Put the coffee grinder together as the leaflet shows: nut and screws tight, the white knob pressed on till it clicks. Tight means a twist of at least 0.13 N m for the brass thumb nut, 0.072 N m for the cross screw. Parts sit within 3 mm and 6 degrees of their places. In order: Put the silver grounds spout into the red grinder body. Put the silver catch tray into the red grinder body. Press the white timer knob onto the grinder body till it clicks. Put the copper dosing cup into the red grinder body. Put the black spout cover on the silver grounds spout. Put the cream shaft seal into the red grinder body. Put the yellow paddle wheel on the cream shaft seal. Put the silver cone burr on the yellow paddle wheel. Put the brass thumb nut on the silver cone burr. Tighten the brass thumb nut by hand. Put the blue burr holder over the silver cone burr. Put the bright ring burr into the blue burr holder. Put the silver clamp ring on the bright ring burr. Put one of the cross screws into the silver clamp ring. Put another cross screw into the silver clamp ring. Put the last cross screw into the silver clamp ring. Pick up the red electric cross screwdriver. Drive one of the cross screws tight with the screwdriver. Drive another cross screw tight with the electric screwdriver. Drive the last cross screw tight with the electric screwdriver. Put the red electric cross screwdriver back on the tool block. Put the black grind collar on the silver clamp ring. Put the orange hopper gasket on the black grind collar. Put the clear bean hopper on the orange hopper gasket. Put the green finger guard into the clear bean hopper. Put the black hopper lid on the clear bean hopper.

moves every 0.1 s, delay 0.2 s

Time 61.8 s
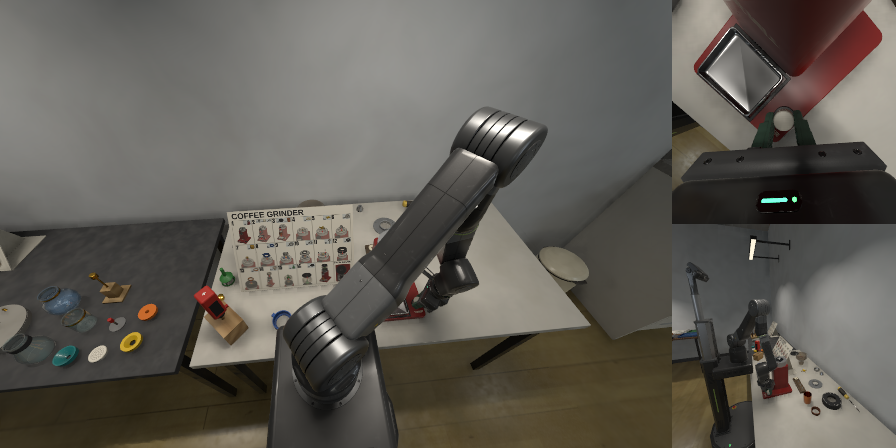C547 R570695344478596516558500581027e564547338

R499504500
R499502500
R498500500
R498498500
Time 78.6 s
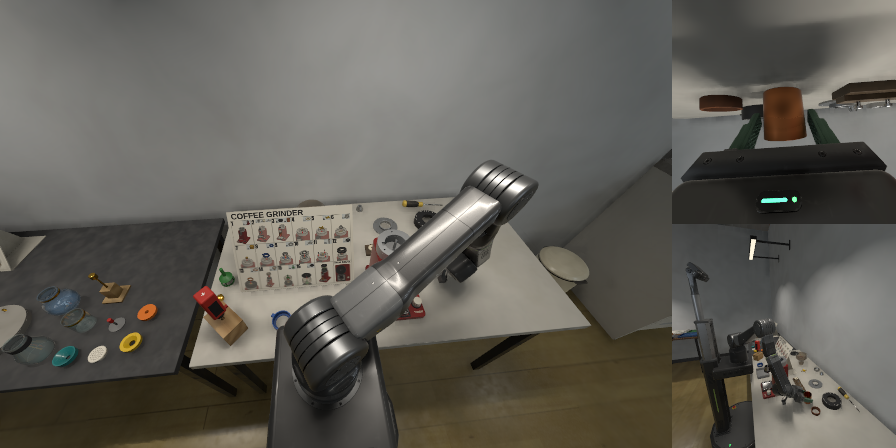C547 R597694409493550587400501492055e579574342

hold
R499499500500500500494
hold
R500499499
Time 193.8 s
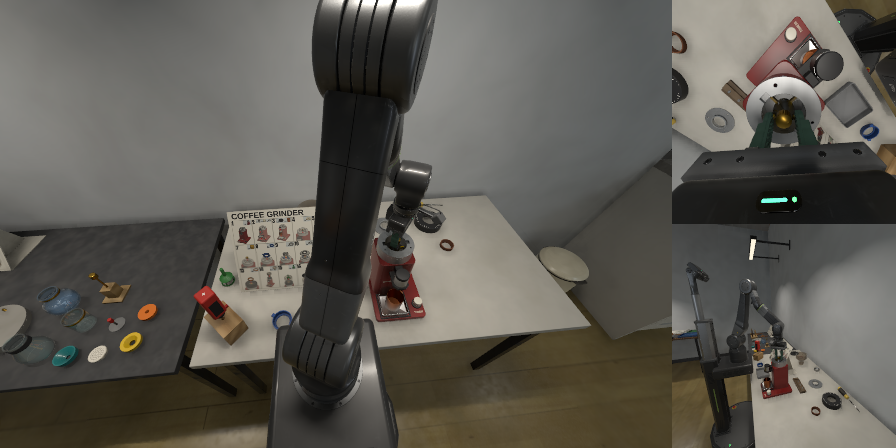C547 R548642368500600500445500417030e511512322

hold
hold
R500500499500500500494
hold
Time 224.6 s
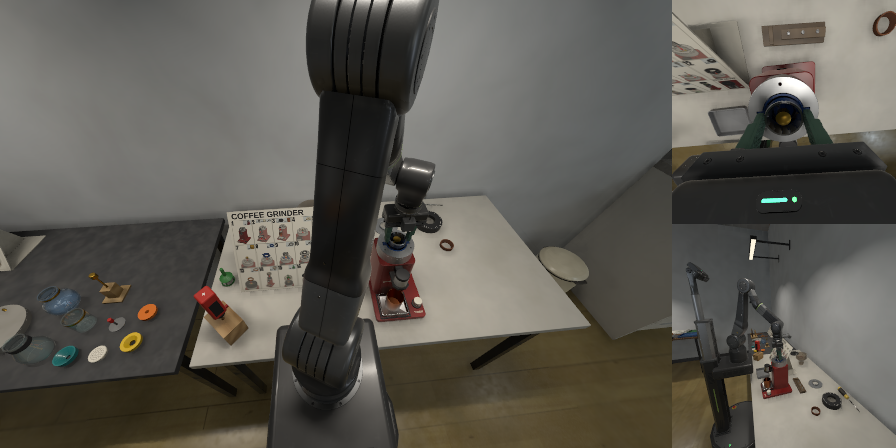C547 R548640368500600504600500508055e510511319

R499503499
R500503500
R499502500
R499502499
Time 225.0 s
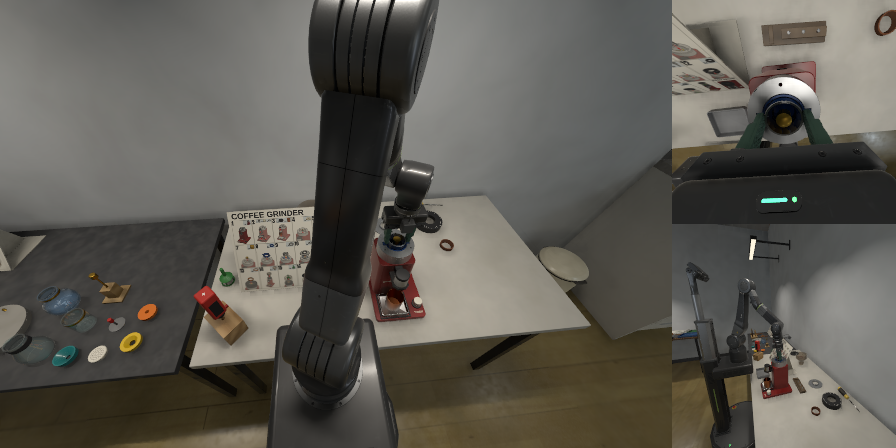C547 R548641368500600504600500508055e510511320

R499502499
R500502499
hold
R499500499
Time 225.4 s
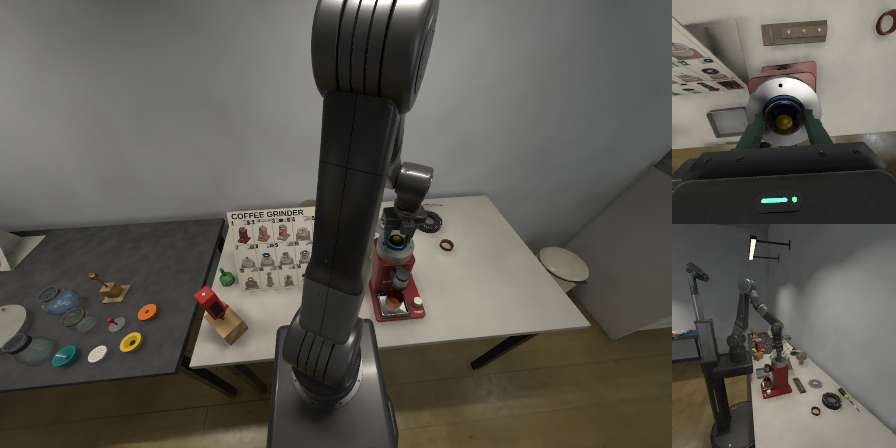C547 R548643368500600504600500508055e511512321

R499500499
hold
hold
hold
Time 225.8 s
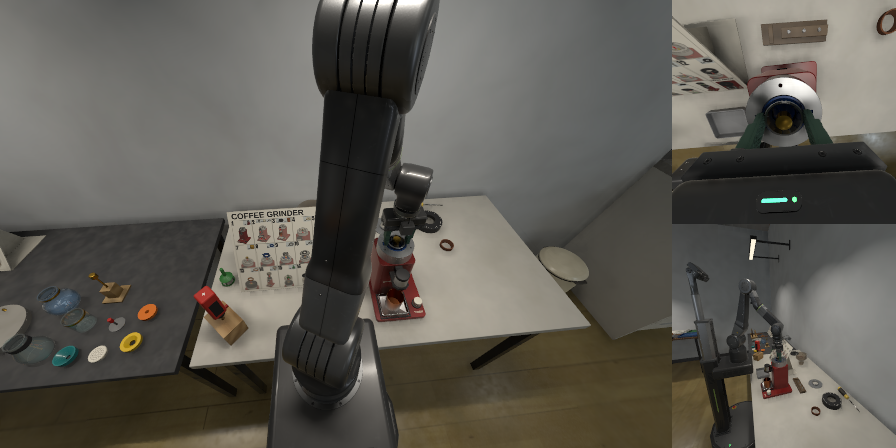C547 R548643368500600504600500508055e511512321

R500501500500500500514
R500501500500500500507
hold
hold
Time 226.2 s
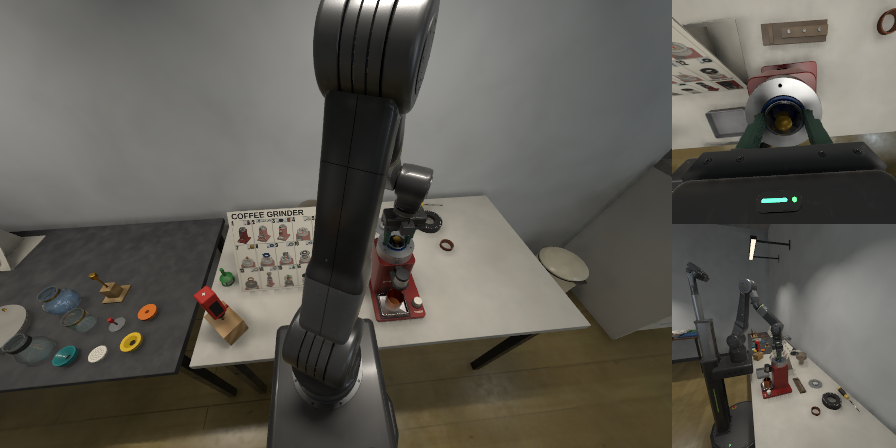C547 R548643368500600504600500508059e511512322

hold
hold
hold
hold
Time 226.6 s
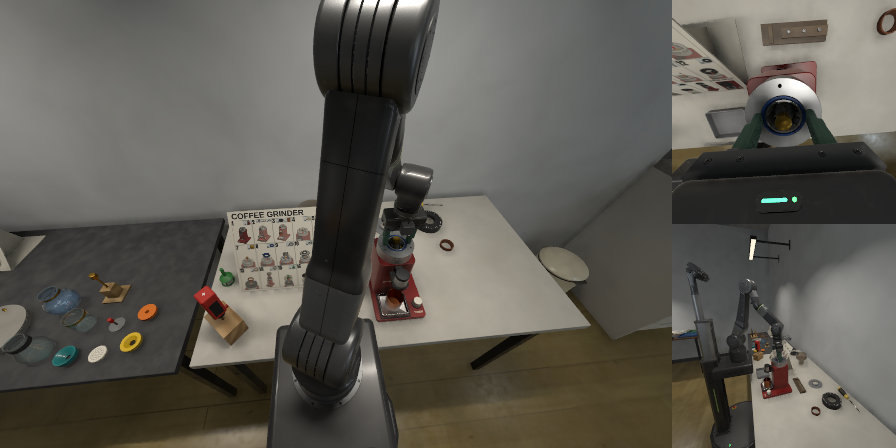C547 R548643368500600504600500508062e511512322

hold
hold
hold
hold
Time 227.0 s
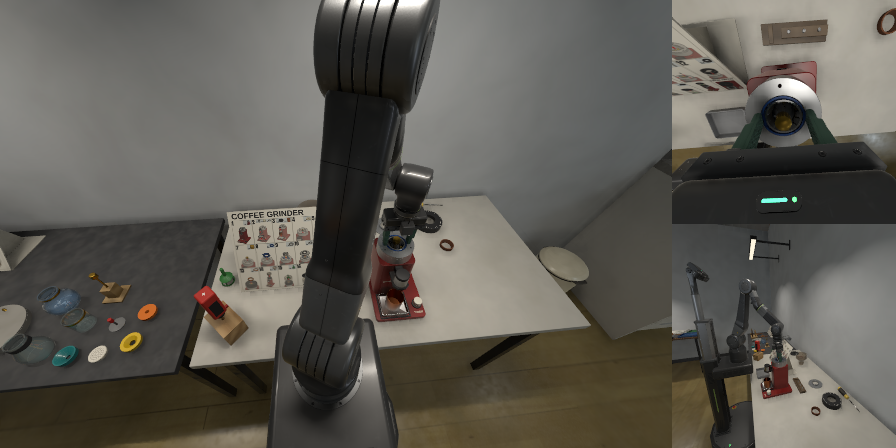C547 R548643368500600504600500508062e511512322

R499488500501500500505
R500475502500499500510
R501471509500495500500
R502474519499491500500
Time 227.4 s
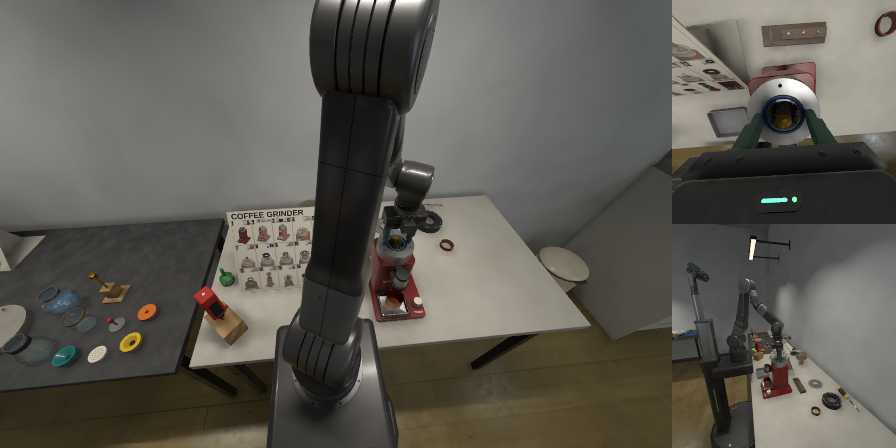C547 R548638369499600504600500508062e509511318

R504484528499487499500
R505494533499484499500
R506498536498482500500
R506499537498482500500
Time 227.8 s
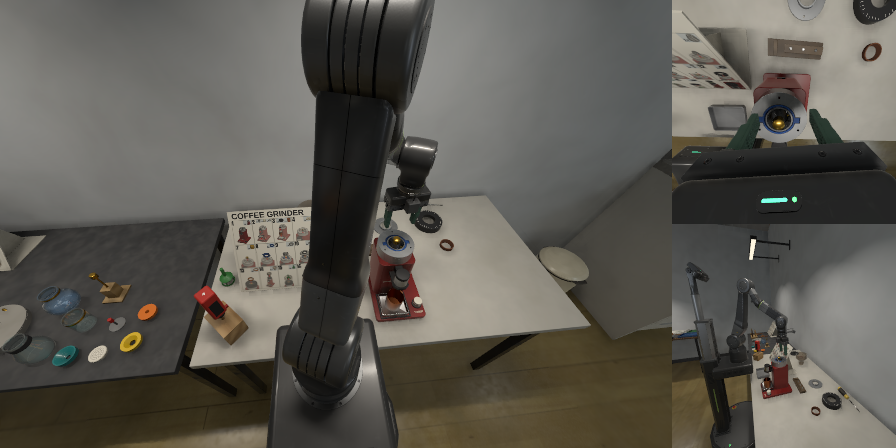C547 R550630380500600503596500527072e509512321

R505504538499483499500
R504511539500483499500
R505518540500484500500
R506524539500485500500
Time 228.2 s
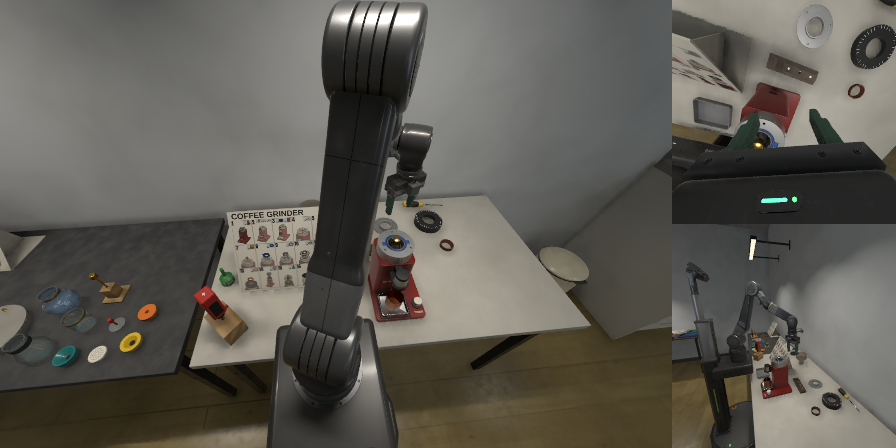C547 R552632395500600500587500549072e512516331

R506527538501486500500
R505527538501486500500
R505527537501485500500
R504528537501485500500
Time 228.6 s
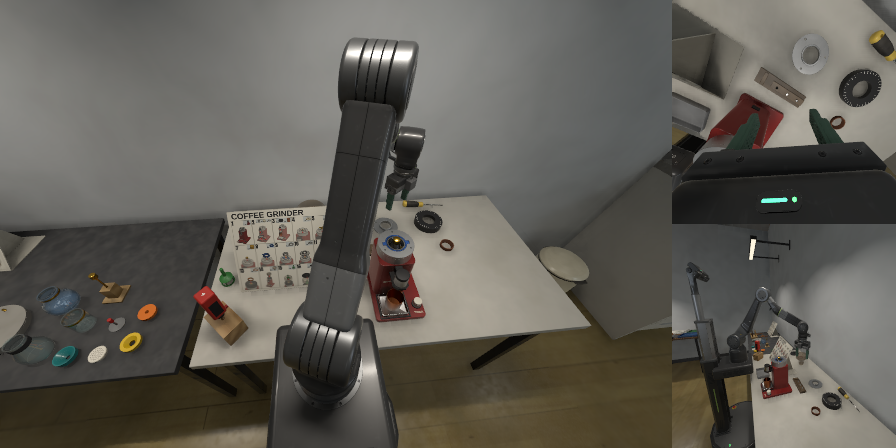C547 R555644415499600499572501570072e517529351

R503529536501486499500
R503532533501487499500
R502536526501490500500
R501541518501495500500
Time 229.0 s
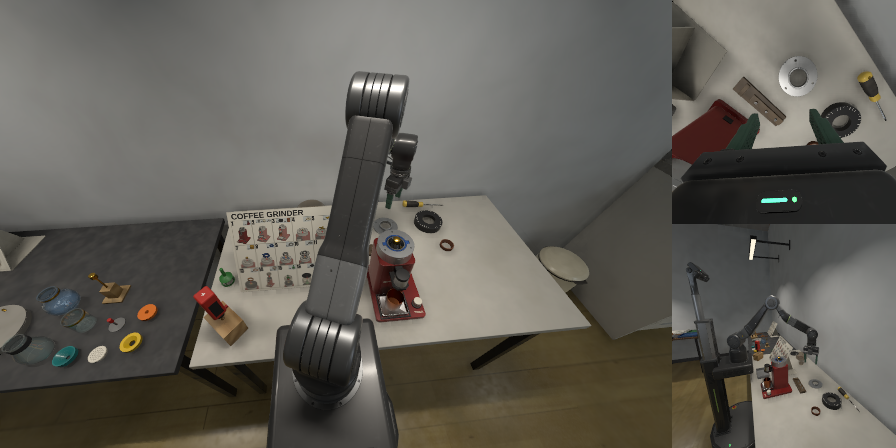C547 R557658431500600500555500584072e520544366

R501544512
R501546507
R501542505
R500536503
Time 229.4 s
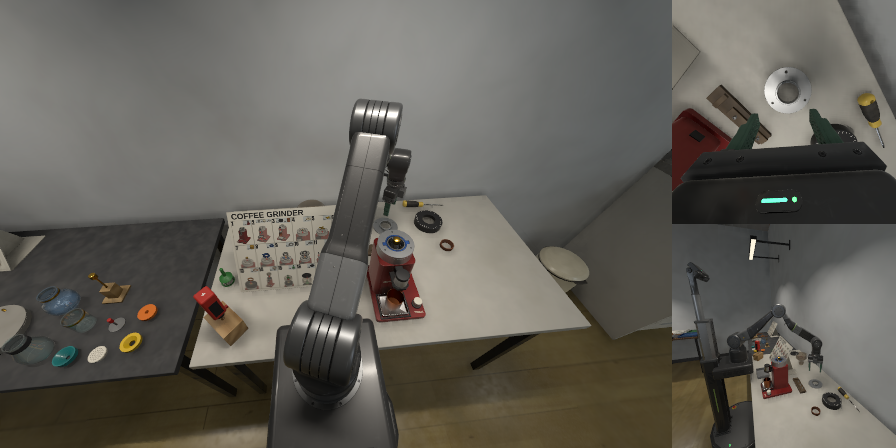C547 R558678437500600500551500586072e523559376

R500529502
R500525502
R500518502
R499512501
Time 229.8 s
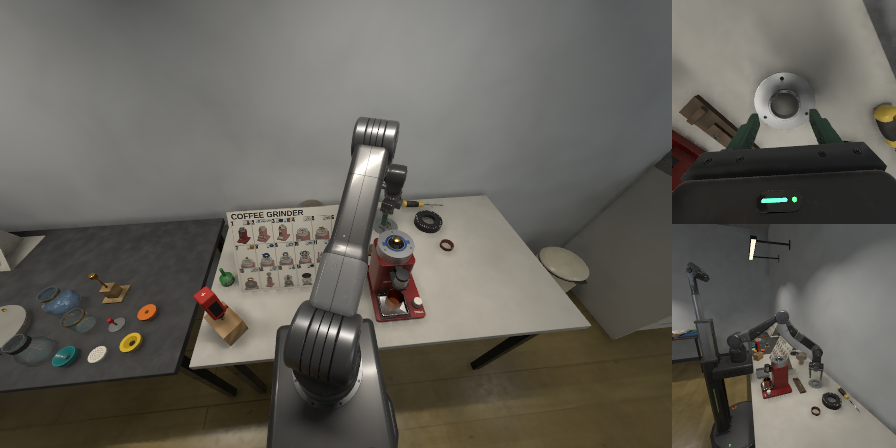C547 R559692439500600500551500586072e524569381

R499506499500499500500
R499501499
hold
hold
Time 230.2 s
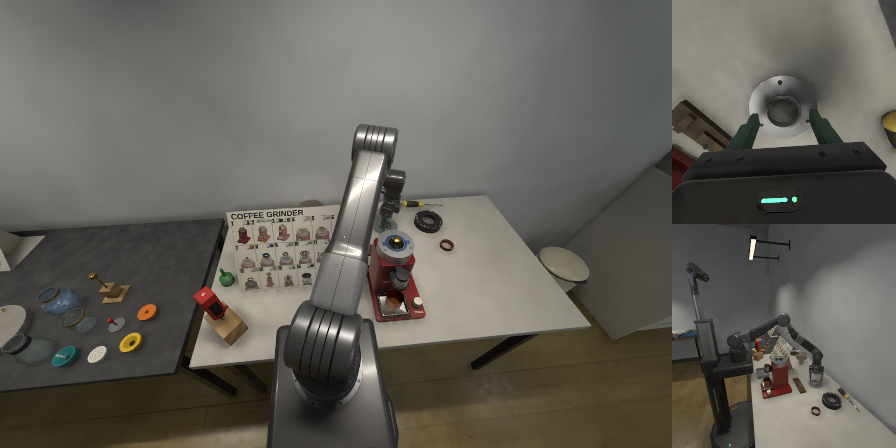C547 R559696439500600500550500587072e525572382

hold
R499502499500500500494
R499506498
R499509498
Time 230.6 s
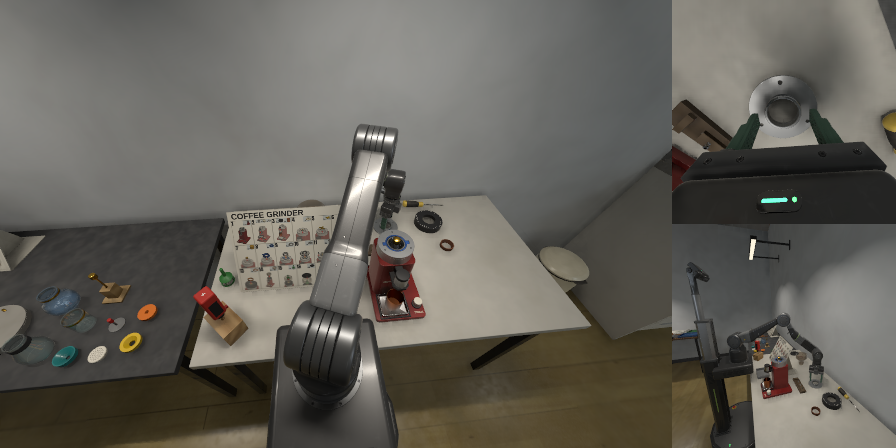C547 R559696439500600500550500587072e525572382

R499509498
R499507498
R500504499
hold
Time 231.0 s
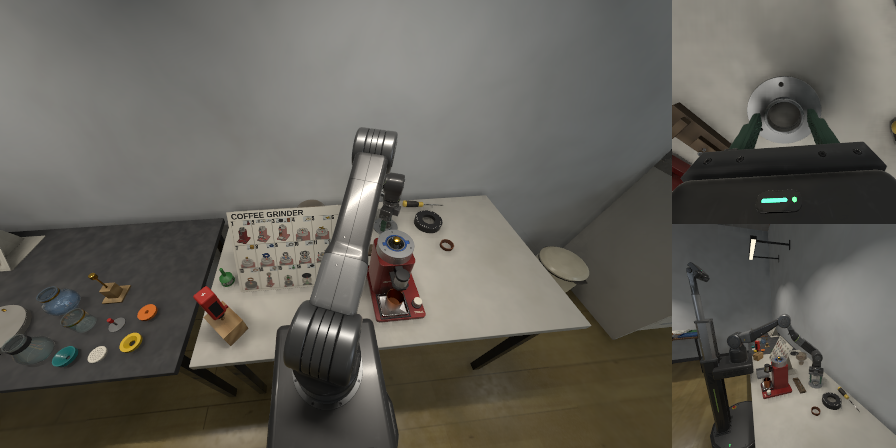C547 R558700439500600500550500587066e525575383

hold
R499499499500500500497
R499499499500500500507
R499499499501500500490
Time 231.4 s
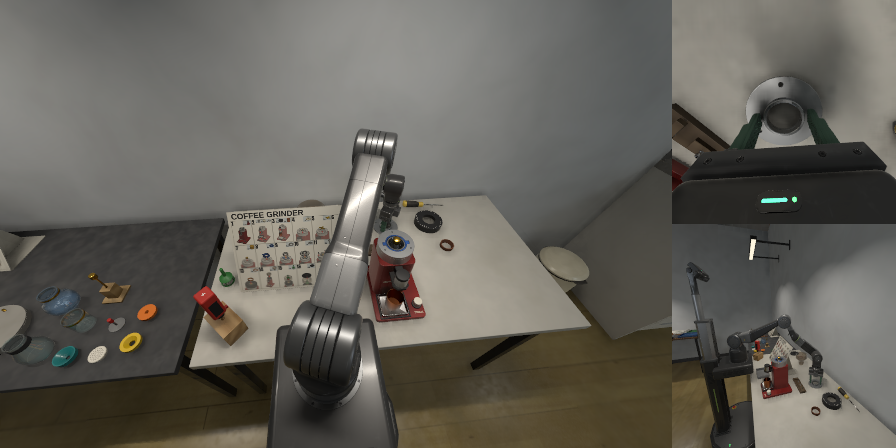C547 R559701439500600500550500587066e525575383

hold
hold
R499499499500500500492
hold
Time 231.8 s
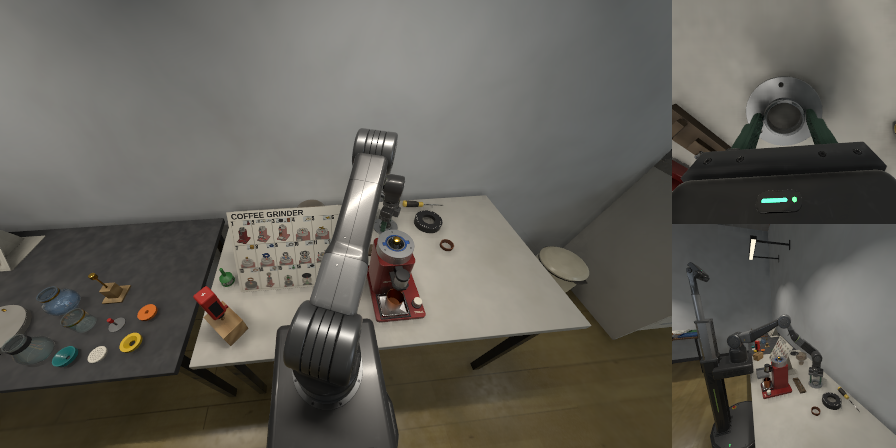C547 R559701439500600501550500587063e525575383

R499499499500500499497
hold
R499499499500500500496
hold
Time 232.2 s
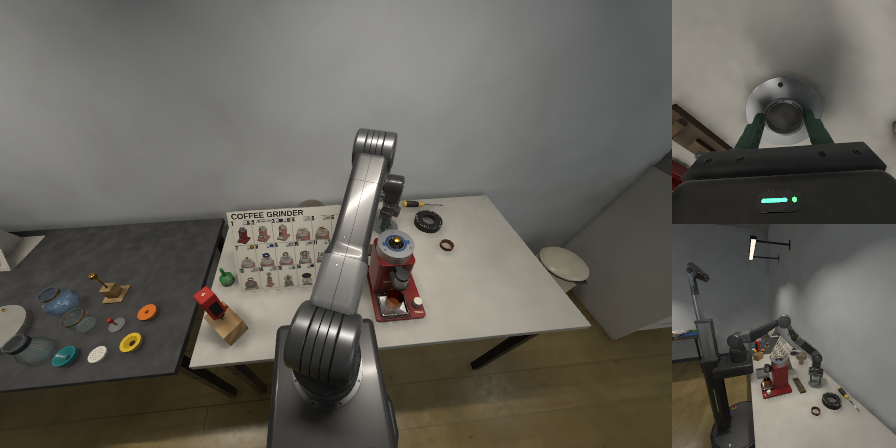C547 R558701439500600500550500587057e525575383

hold
hold
hold
R501486498
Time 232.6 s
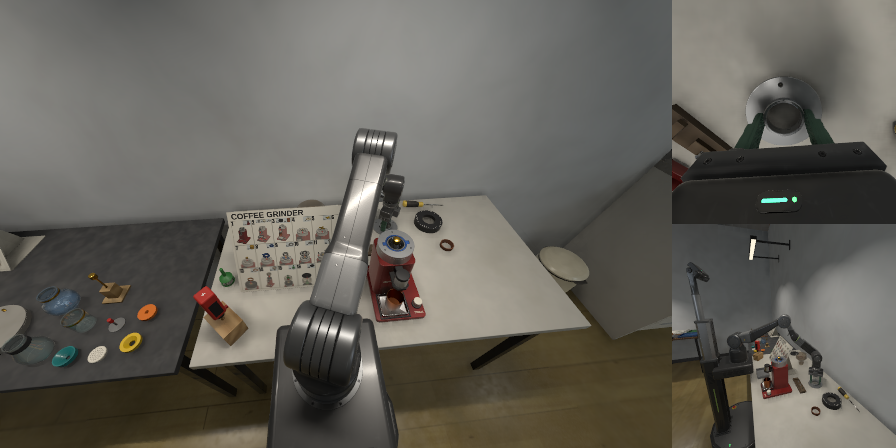C547 R558701439500600500550500587057e525575383

R502472497
R501460496
R499454495
R498450495
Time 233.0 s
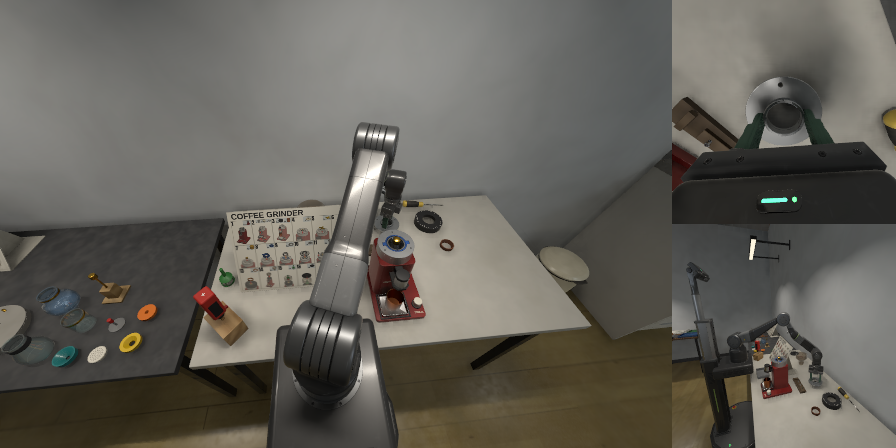C547 R559691438500600501550500587057e524567380

R498451494500501500500
R498453488500505500500
R498455481499509500500
R496457476499512500500
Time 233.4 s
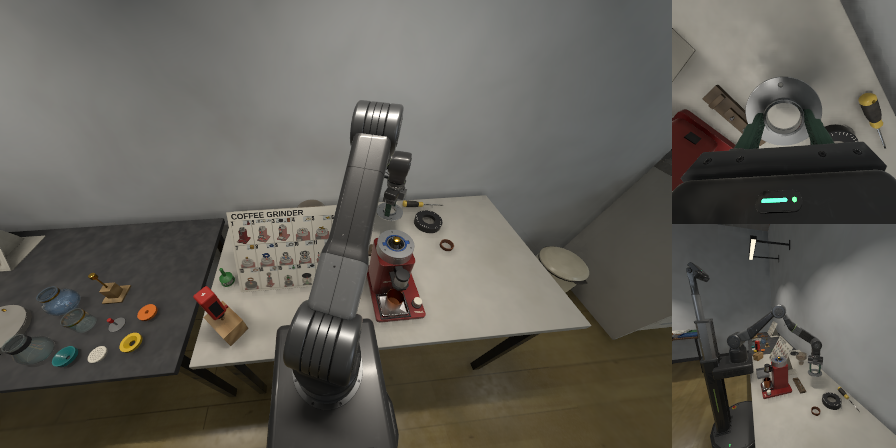C547 R559672435500600501552499586057e523556374

R495459473500514500500
R495460471500515500500
R496460470500515500500
R497460471500515500500
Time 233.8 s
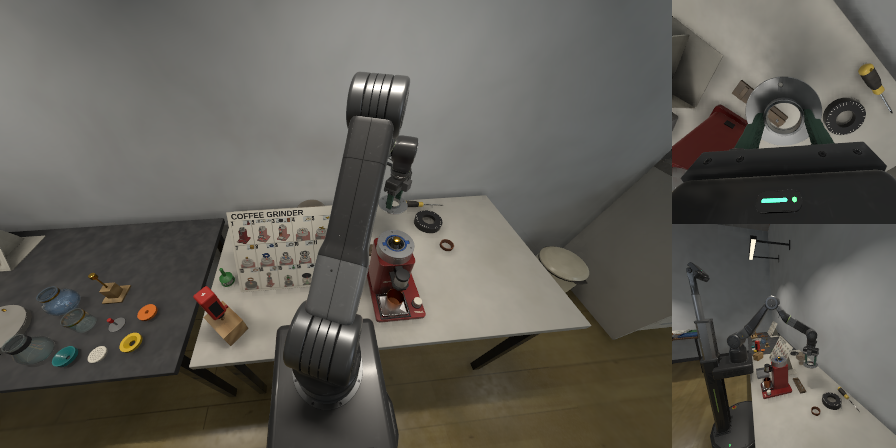C547 R557651423500600501569499572057e519537359

R497460470499515501500
R496463467499515501500
R495468463500515500500
R492479458500515500500
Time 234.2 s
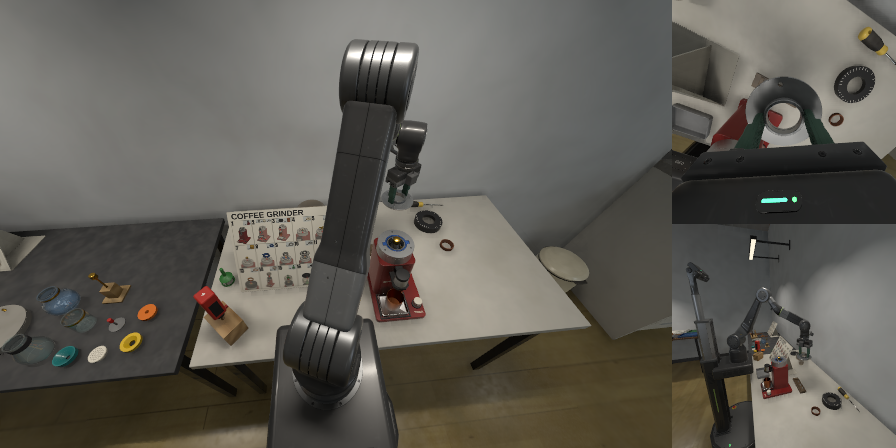C547 R556635410500600500584500554057e516524344

R490490453500515500500
R490497451500515500500
R491498451499515500500
R491498452499515500500
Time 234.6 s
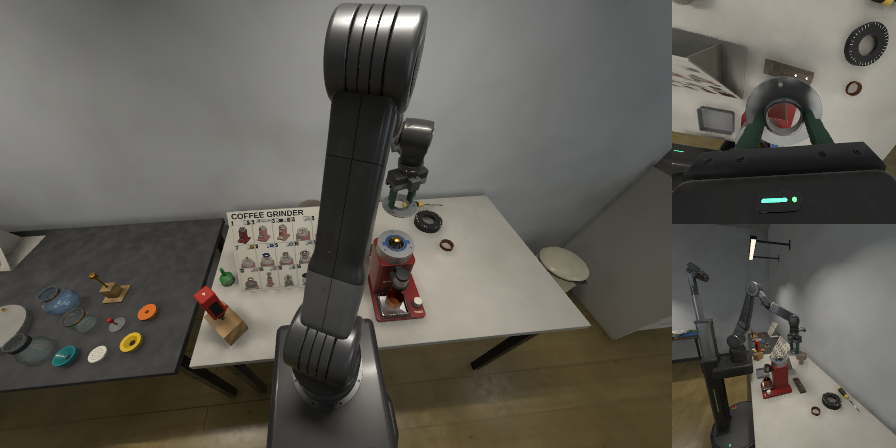C547 R552629391500600501594500533057e511515328

R491500454500514500500
R492508462500511500500
R494516472500508500500
R497520486499505500500
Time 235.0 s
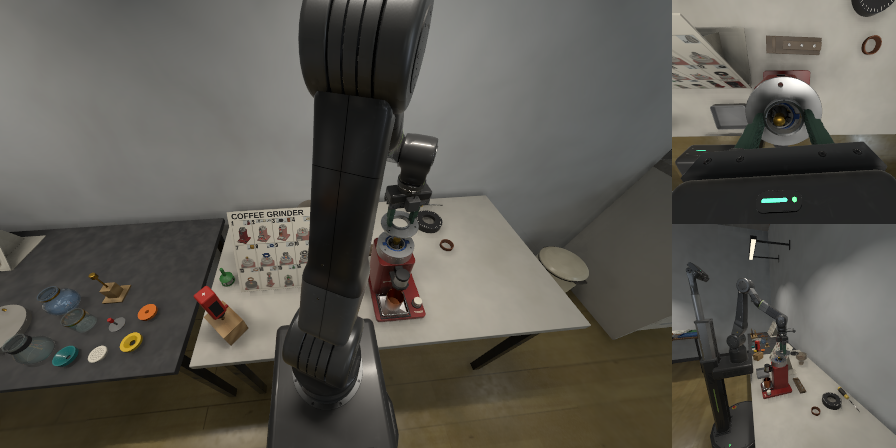C547 R549629373500600501599500515057e508510317

R498521495
R499518499
R499512500
R499505500
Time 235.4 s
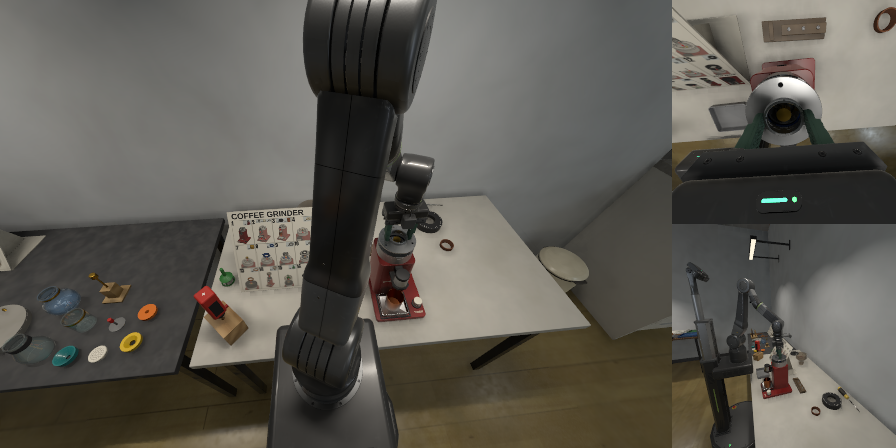C547 R548639367500600500600500508057e510511319

hold
R500499499
hold
hold
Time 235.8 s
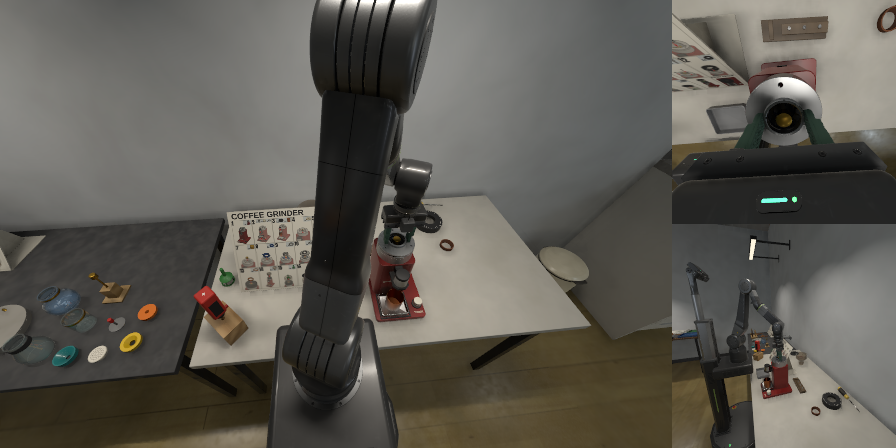C547 R548641368500600500600500509057e510512321

R499500499
hold
R499500499
R500500499
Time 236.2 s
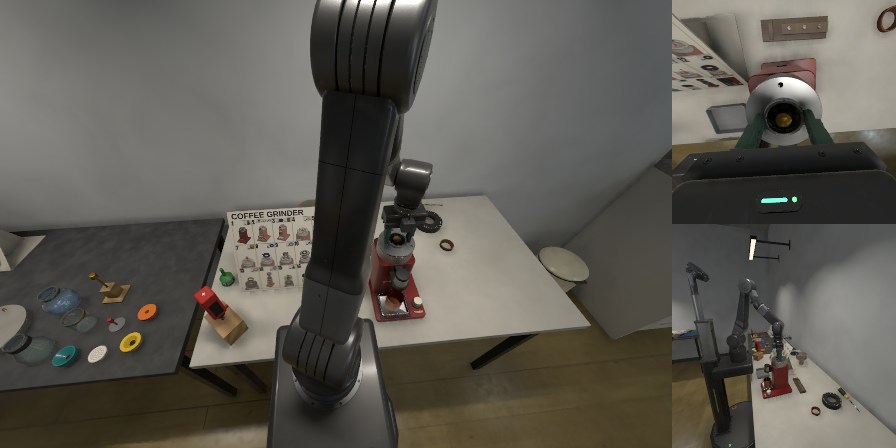C547 R548641368500600500600500509057e510512321

R500500499
R499500499
R499500499
hold
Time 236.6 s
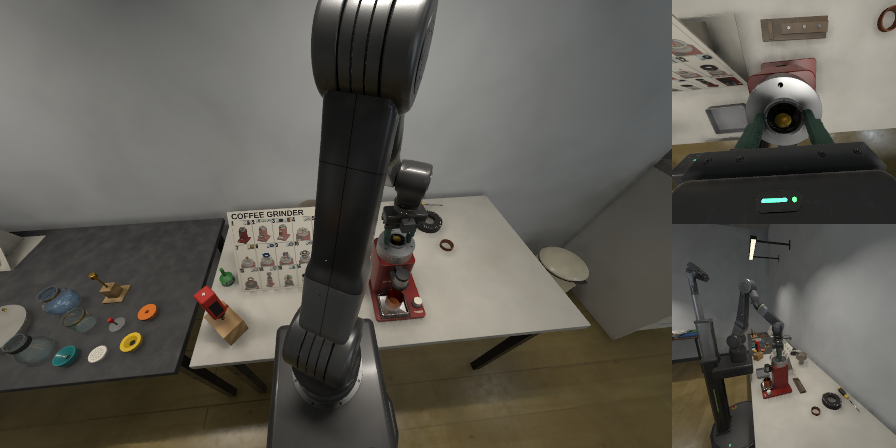C547 R548642367500600500600500509057e510512321

hold
hold
hold
R499500499
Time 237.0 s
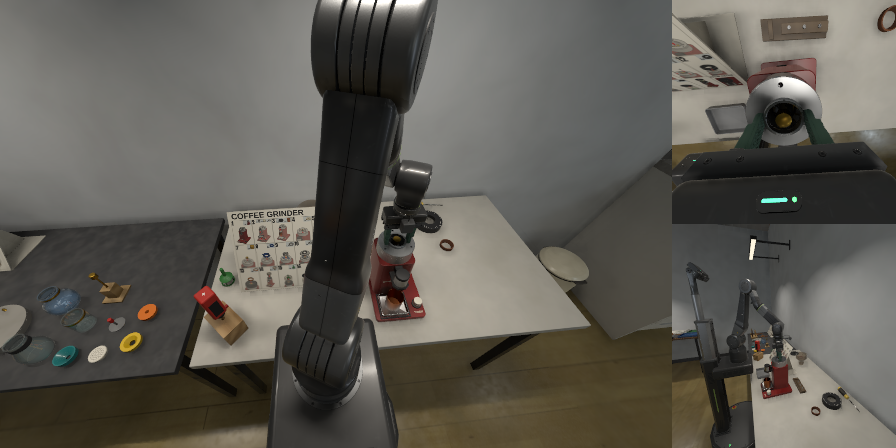C547 R548642367500600500600500509057e510512321

hold
hold
R499500500
hold
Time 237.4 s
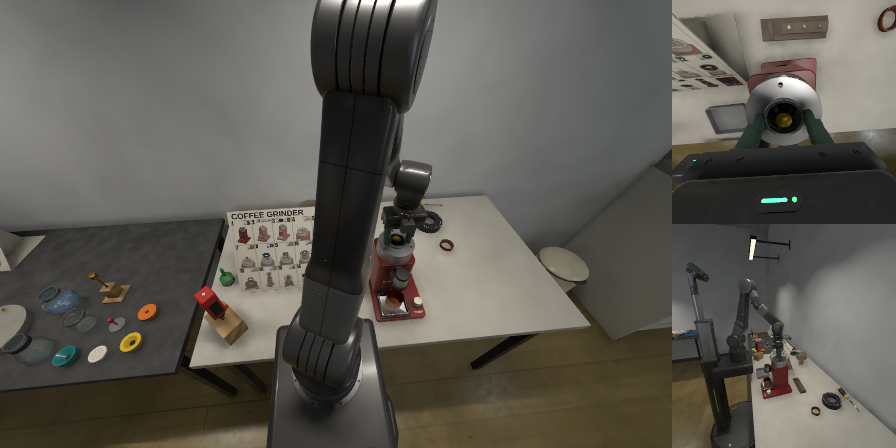C547 R548642367500600500600500509057e510512321

R499501500
hold
hold
hold
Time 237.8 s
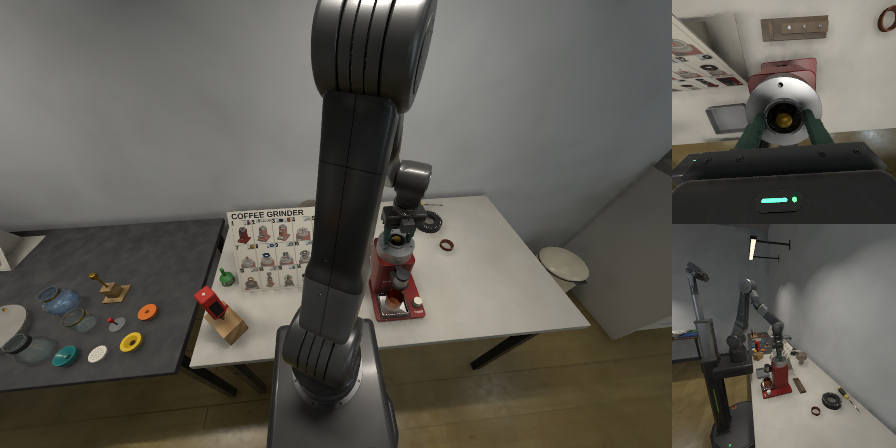C547 R548642368500600500600500509057e510512321

R499500500
hold
R499500499501500500515
R500500499501500500507
